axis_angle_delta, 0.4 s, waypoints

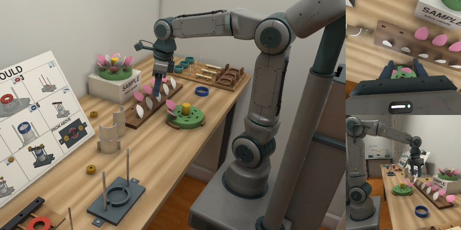R 441 11 107, 10 6 -99, 47 -88 -1, 54. Camera -120 901 649, 41 -75 -52, -86 -51 6

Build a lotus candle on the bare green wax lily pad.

position: 8.6 -2.1 -0.9; rotation: -0.03 0.06 -1.00 23.6; gripper: 5.7
